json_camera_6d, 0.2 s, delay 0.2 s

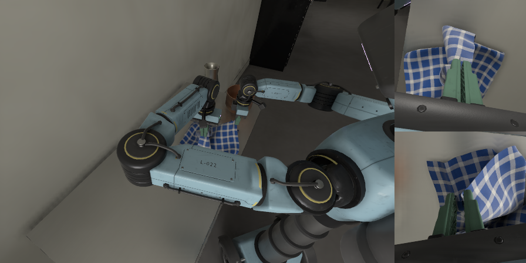R 199 -52 879, -5 65 76, -17 74 -65, 11. L 28 6 708, 1 68 73, -94 -24 23, 2. Camera 743, -1 -68 -73
{"right": {"position": [0.199, -0.052, 0.879], "rotation": [0.985, 0.160, -0.071, -0.167, 0.744, -0.647], "gripper": 0.011}, "left": {"position": [0.028, 0.006, 0.708], "rotation": [-0.329, 0.694, -0.641, -0.944, -0.237, 0.228], "gripper": 0.002}}

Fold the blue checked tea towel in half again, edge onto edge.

{"right": {"position": [0.199, -0.056, 0.877], "rotation": [0.988, 0.147, -0.047, -0.142, 0.748, -0.649], "gripper": 0.006}, "left": {"position": [0.027, 0.006, 0.706], "rotation": [-0.340, 0.691, -0.638, -0.941, -0.245, 0.235], "gripper": 0.002}}
